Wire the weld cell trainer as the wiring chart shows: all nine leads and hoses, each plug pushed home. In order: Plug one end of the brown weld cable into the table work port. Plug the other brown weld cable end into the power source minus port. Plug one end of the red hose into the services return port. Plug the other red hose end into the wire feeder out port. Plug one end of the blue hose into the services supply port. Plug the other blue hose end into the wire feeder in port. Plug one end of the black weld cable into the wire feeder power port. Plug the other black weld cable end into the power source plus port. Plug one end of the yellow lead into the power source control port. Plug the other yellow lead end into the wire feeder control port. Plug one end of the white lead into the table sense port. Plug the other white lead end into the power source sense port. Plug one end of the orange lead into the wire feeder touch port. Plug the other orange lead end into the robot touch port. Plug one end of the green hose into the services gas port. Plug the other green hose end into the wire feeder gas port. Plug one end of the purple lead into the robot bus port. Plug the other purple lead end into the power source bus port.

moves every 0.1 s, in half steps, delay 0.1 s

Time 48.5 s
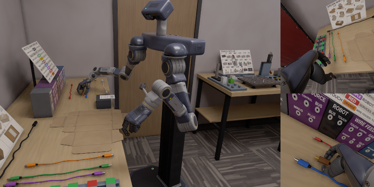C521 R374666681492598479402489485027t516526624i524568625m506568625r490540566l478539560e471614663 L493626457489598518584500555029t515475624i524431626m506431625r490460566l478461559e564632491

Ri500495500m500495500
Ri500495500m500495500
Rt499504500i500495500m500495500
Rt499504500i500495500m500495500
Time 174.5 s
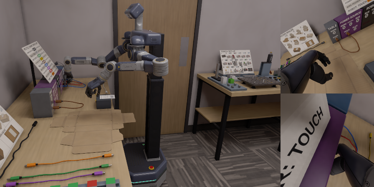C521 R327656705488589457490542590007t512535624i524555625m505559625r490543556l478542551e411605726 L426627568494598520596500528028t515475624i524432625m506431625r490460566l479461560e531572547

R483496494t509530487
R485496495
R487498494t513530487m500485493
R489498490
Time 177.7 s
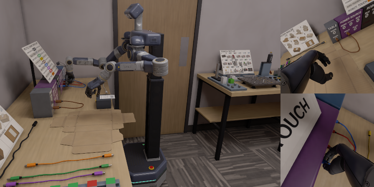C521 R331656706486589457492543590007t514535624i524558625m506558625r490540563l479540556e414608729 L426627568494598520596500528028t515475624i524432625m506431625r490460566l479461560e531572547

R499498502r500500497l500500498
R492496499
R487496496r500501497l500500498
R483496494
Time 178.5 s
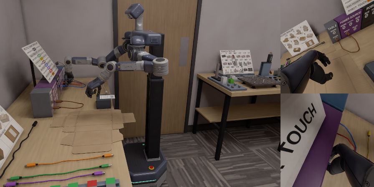C521 R329656706487589457493542590007t510536624i523558625m505558625r490541557l478541552e412606727 L426627568494598520596500528028t515475624i524432625m506431625r490460566l479461560e531572547

R485500495
R487498494
R491496495r500501499
R501498498
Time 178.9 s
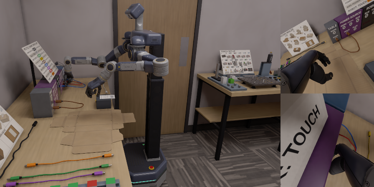C521 R328656705487589457493542590007t511536624i523558625m505558625r490542556l478542551e411605726 L426627568494598520596500528028t515475624i524432625m506431625r490460566l479461560e531572547

R504498499
hold
hold
hold
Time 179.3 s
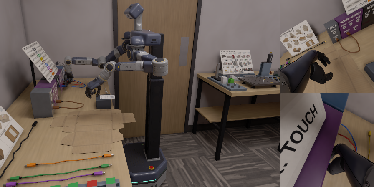C521 R329656705486589457492542590007t512536624i523558625m506558625r490542556l478542551e412607727 L425627568494598520596500528028t515475624i524432625m506431625r490460566l479461560e531572547

R504498499
R506500500r499501500
R506500502t504516494i499493497m500494496r500500502l500499501
Rt503502499i500501499m500502499r500498506l501498505
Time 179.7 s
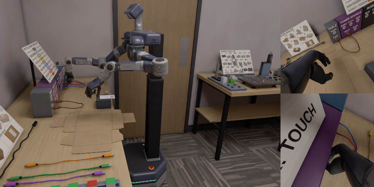C521 R329656705486589457492543590007t513536624i524558625m506558625r490543556l478542551e413607728 L425627568494598520596500528028t515475624i524432625m506431625r490460566l479461560e531572547

Rt502493500i500507500m500507500r500498508
Rt502491500i500507500m500507500r500499507
Rt501491501i500506501m500506501l500500502
Rt500496500i500502500m500502500r500500502
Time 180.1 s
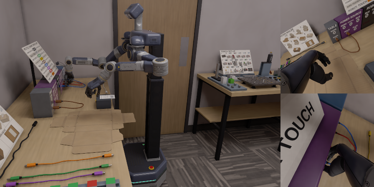C521 R330656705486589457492543590021t515529624i524565625m506565625r490540564l479540556e413608728 L426627568494598520596500528028t515475624i524432625m506431625r490460566l479461560e531572547

Rt500500501l500500502
Rt500501500m500499500
R502496501
R503494503l500500501
R506486508
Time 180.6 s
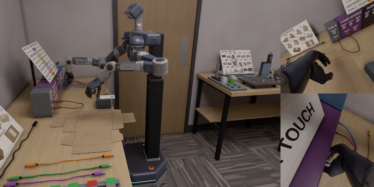C521 R329656705486589457492543590023t515528624i524566625m506565625r490540566l478540558e413607728 L426627568494598520596500528028t515475624i524432625m506431625r490460566l479461560e531572547

R510476514
R522462516502496501500l501499501
R537450516504490501500
R559440513507482504500
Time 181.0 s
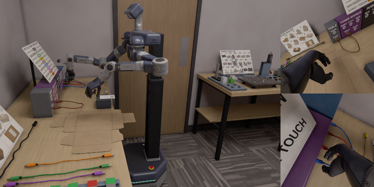C521 R333649708486589457490542590023t515528624i524566625m506565625r490540566l479539559e414608731 L426627568494598520596500528028t515475624i524432625m506431625r490460566l479461560e531572547

R573434509509476505500e533522540
R568446506508478503500e527514534
R549462504506484502500
R529478501504490501500
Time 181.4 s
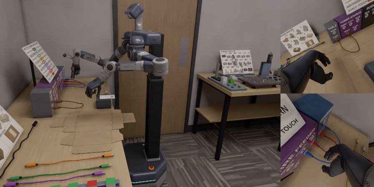C521 R346637710489591461475536590023t515528624i524566625m506565625r490540566l479539560e421613738 L426627568494598520596500528028t515475624i524432625m506431625r490460566l479461560e531572547

R516490501
R508496501501498498500
R504496501500498500500
hold
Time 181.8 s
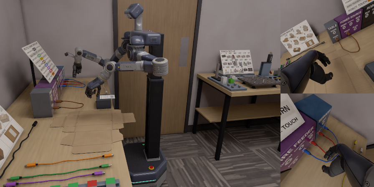C521 R349635710491592462472534590023t515528624i524566625m506565625r490540566l479539560e423614740 L426627568494598520596500528028t515475624i524432625m506431625r490460566l479461560e531572547

hold
hold
R518498510504484501500m500501500 L483500482499496502500
R538494519508468503500t500499500i500501500 L463500460499490502500
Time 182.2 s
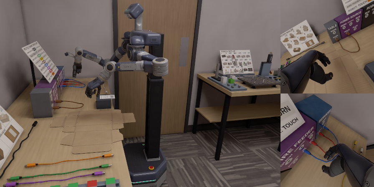C521 R350634710491592462470534589023t515528624i524566625m506565625r490540566l479539560e423614740 L425627568494598520596500528028t515475624i524432625m506431625r490460566l479461560e531572547

R556488527511452506500 L445500442501486504500
R570486531512440508500t500499500i500501500m500501500e568526550 L433502427500482506500e444510477
R580486537513430511500e586530552 L425502416498480506500e434508476
R586486539513426513500t500499500i500501500m500502500e599534543 L418502410498480506500e428510476
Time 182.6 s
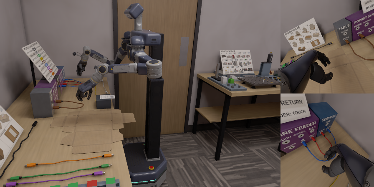C521 R363632716500595468436524573025t515527624i524567625m506567625r490540566l479539560e433619748 L412628553489597519592503539028t515475624i524432625m506431625r490460566l479461560e522574543

R590486540511424516500e610536530 L416502411497478508500e424510481
R588486540509424518500t500499500i500501500e615534515 L416502411496478507500e423508485
R584486538505428516500t500499500i500501500e608528498 L416500409496478507500e419508490
R577486536504434514500m500501500 L416500409497478508500e418506494
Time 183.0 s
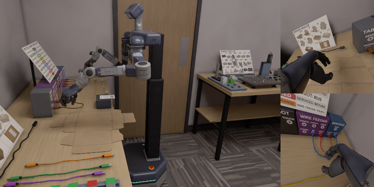C521 R382629725503597477404509527027t515526624i524568625m506568625r490540566l479539560e458627755 L393629533482597516585507553028t515475624i524432625m506431625r490460566l479461560e505576539

R563490532502446513500 L421502415497480508500
R547494524501460511500 L425502420496480505500
R527496515501478504500 L439502436496484505500
L454498453496488505500
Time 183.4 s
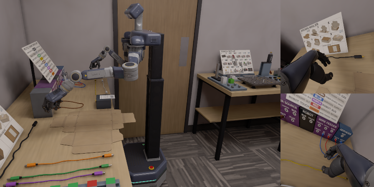C521 R394627730501598479400499491028t515525624i524568625m506569625r490540566l479539560e474631751 L375629515477597512576510565028t515475624i524432625m506431625r490460566l479461560e487578538

L477498475
hold
hold
L504498499
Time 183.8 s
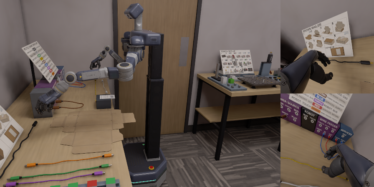C521 R395627731502598480401500490028t515525624i524568625m506569625r490540566l479539560e475631751 L371630510475596510573512567028t515475624i524432625m506431625r490460566l479461560e480579539

hold
hold
L501498503
hold
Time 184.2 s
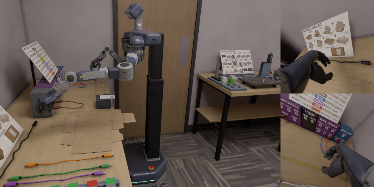C521 R395627731502598480401500490028t515525624i524568625m506569625r490540566l479539560e475631751 L371630510475596510573512567028t515475624i524432625m506431625r490460566l479461560e480579539

hold
R504502501
hold
hold
R501498503
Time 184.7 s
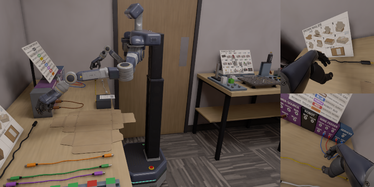C521 R395627731502598479400500490028t515525624i524568625m506569625r490540566l479539560e475631751 L371630510475596510573512567028t515475624i524432625m506431625r490460566l479461560e480579539

hold
B499503496
B495511486
B489522472
